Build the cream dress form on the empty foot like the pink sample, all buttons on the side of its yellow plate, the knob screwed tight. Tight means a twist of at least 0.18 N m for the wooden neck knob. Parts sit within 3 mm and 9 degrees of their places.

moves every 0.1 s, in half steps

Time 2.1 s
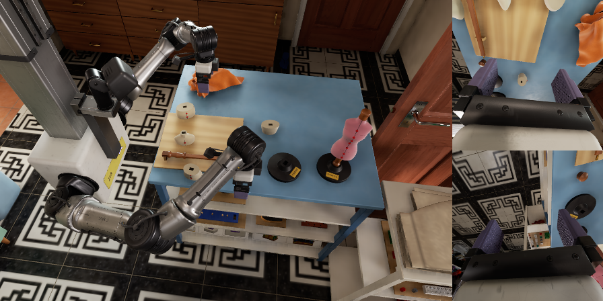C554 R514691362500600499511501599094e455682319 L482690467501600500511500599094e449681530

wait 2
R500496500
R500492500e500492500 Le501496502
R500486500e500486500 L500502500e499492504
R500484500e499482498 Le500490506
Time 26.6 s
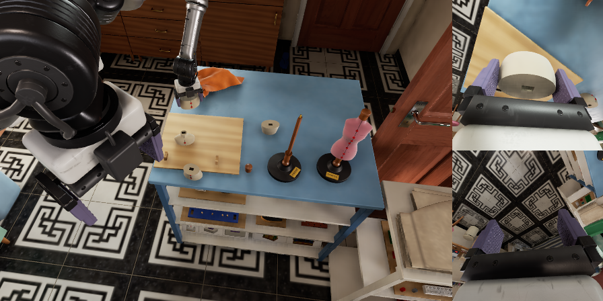C554 R469576297500600499560501580094e397567290 L464728479500600499593500536088e475614525

L575444448500488500500
L559456459500488500500
L542470472
L520486484499496498500
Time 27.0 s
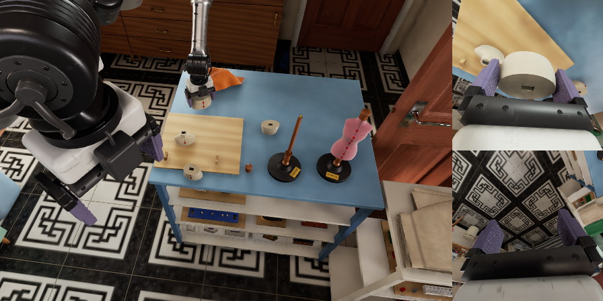C554 R469576297500600499560501580094e397567290 L476719471500600499590501543088e474611525

hold
hold
hold
hold
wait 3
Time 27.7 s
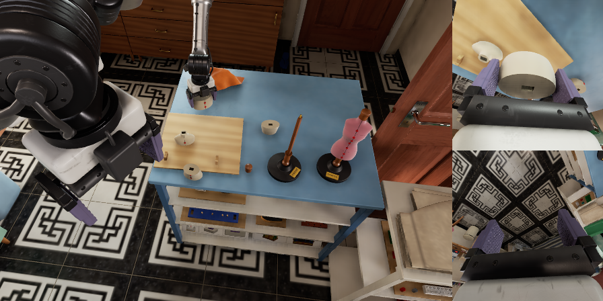C554 R469576297500600499560501580094e397567290 L477718470500600499590500544088e474611525

L519484486500496500500
L542468472500492500500
L565452457500488500500
L576446450500486500500
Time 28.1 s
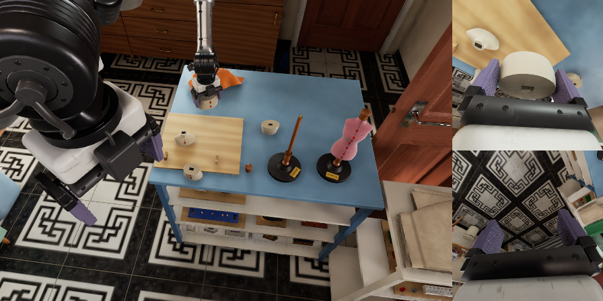C554 R469576297500600499560501580094e397567290 L484713465500600499588500548088e475611525

L578440445500486500500
L580440445500486500500
L579440447500484500500
L579440447500484500500e531500471
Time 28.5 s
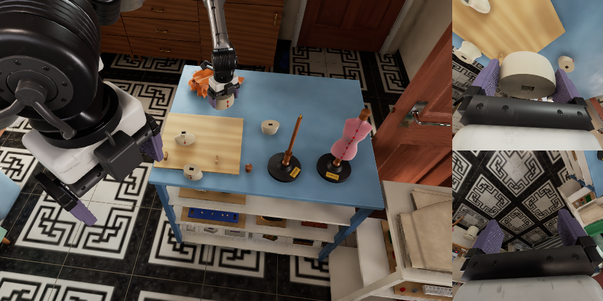C554 R469576297500600499560501580094e397567290 L501700454500600499582500557088e480612521

L579442447500486500500e534498466
L581442449500486500500e537498461
L579442449500484500500
L580440451500484500500
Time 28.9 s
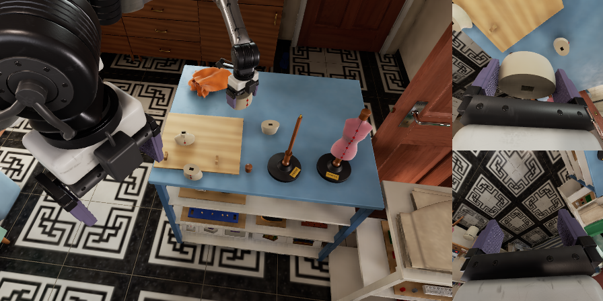C554 R469577297500600499560501580094e397567290 L517688443500600499575501566088e487611513

L579438449500486500500
L580438445500486500500
L580440445499484498500
L580446445499484498500
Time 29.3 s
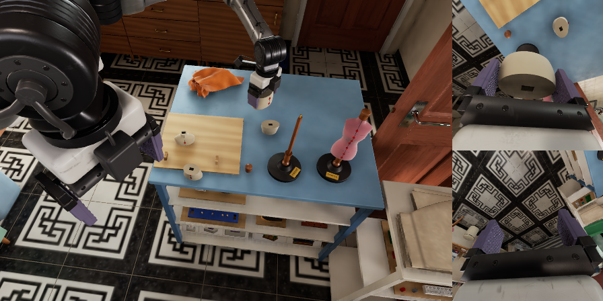C554 R469576297500600499560501580094e397567290 L534675432500600499568501574088e495611502

L581454447500488500500
L580466445500492500500e538494421
L580480445499494498500e535494418
L575494448
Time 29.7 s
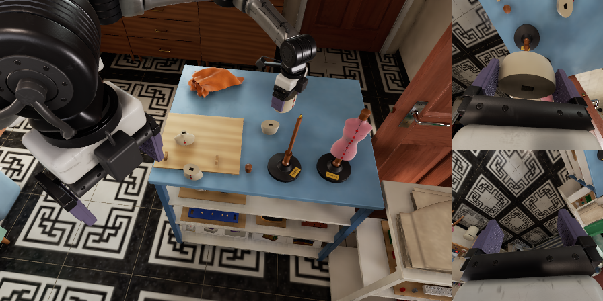C554 R469576297500600499560501580094e397567290 L551668421500600499562501578088e503610486

L563504458
L547506468
L527504484
hold
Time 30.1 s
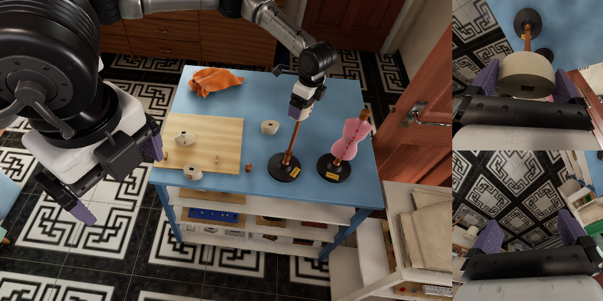C554 R469576297500600499560501580094e397567290 L561668414500600499562501578088e506611474

L501502502500500500500
L500502500
hold
L500502500
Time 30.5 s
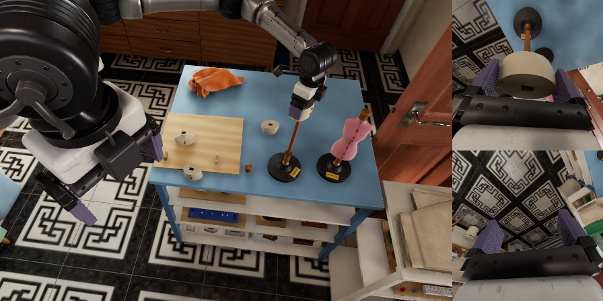C554 R469576297500600499560501580094e397567290 L561668414500600499562501578088e506612474

L500512500
L499524498
L499528498
L499524498502498499500
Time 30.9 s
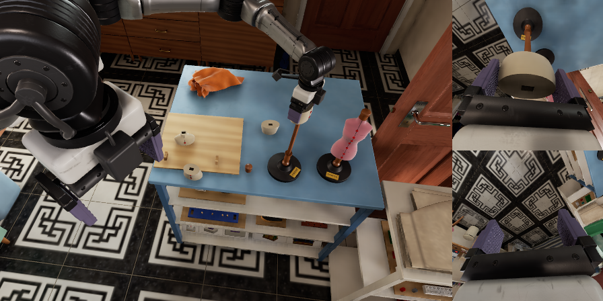C554 R469576297500600499560501580094e397567290 L561673414500600499562501578088e506613473

L502520499
L500518500
L500510500
L500502500
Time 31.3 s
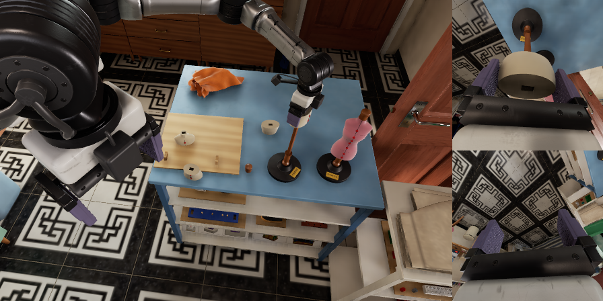C554 R469576297500600499560501580094e397567290 L561676414500600500561500579088e506615473

hold
hold
L501524502
L501546502498502499500
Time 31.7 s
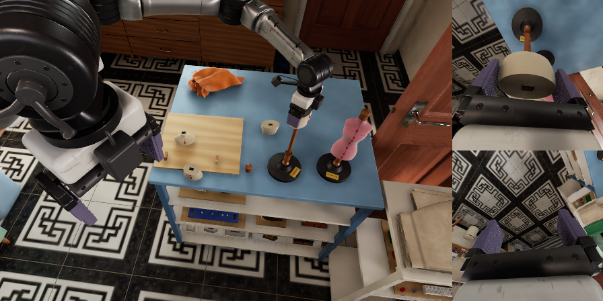C554 R469576297500600499560501580094e397567290 L561679414500600500561500579088e506615472

L500550500491502490500
L501532498483500478500
L502518499478500471500e486502554
L500512500473500470500e483498559
